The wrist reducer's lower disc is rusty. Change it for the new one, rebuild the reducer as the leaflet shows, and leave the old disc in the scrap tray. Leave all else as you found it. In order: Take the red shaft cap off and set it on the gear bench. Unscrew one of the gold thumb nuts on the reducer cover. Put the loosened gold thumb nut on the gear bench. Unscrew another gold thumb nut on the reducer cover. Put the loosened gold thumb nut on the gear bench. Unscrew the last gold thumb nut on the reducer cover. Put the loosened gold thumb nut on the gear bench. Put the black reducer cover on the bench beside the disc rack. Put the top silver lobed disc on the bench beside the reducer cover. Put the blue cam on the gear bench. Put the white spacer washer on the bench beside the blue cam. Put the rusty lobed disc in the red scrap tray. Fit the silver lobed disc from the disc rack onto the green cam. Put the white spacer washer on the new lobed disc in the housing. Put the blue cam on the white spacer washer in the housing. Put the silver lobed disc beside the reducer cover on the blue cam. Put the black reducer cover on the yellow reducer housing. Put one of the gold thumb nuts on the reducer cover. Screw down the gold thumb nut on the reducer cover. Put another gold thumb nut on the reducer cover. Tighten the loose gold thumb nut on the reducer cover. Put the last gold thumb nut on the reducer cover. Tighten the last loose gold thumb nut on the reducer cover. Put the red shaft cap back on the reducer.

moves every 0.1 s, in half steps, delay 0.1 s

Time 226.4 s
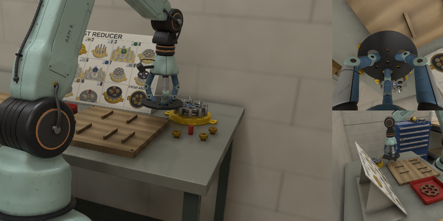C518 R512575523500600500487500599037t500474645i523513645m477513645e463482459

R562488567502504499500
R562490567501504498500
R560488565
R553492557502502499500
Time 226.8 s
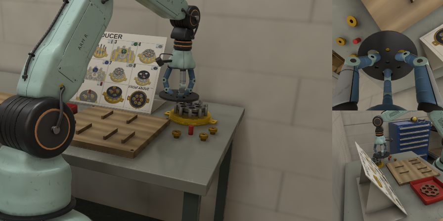C518 R524573536500600500489500599037t500474645i523513645m477513645e473493470

R543500545
R530510530502502499500i469482480m528487484
R514518517
R504516505
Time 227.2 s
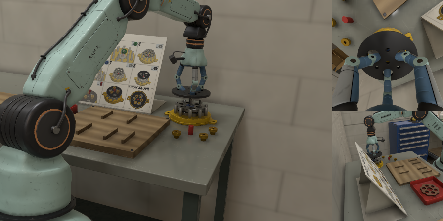C518 R532574545500600500491500600037t500474645i523513645m477513645e480502476

hold
R500500500
hold
hold
R500500500
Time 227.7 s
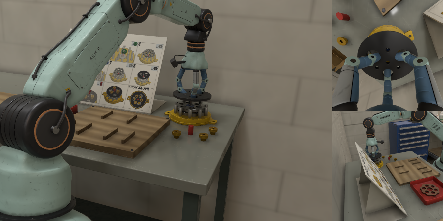C518 R532576545500600501490499600037t500474645i523513645m477513645e480502476

R501502498500502500500
R501506498
R500508500
R500508500
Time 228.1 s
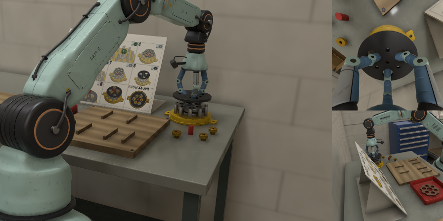C518 R533577545500600501491499600037t500474645i523513645m477513645e480502476

R500508500
R500508500
R500508500
R500508500
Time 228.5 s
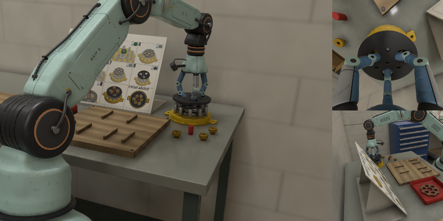C518 R533580545500600501491499600037t500474645i523513645m477513645e480503477

R500508500m528487485
R499508498
R499508498
R500508500
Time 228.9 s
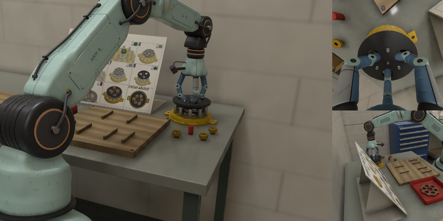C518 R533581545500600501491499600037t500474645i523513645m477513645e480503477

R500508500
R500506500
hold
hold
R500502500t500511496i483490492m515493494
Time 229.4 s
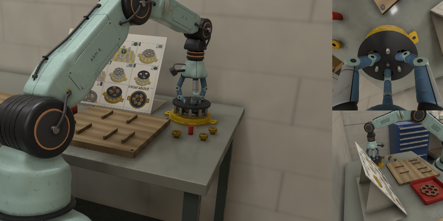C518 R533583545500600501491499600039t500473645i524514646m477514645e480503477

Rt500499500i499500500m501500500
Rt500498500i502501500m498501500
Rt500496500i503502500m497502500
Rm497502500
Ri502501500m498501500
Rt500498500i502501500m498501500
Rt500497501i503502501m497501501
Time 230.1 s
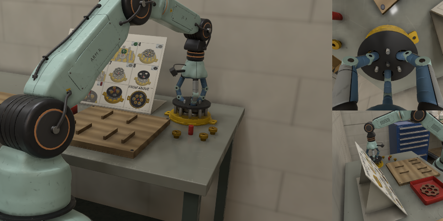C518 R533583545500600501491499600051t500467646i529517646m471516646e480504477

hold
Rt500498501m498501501
hold
Rt500499500m499501500
hold
R500486500t500499500
R500462500
R501444498
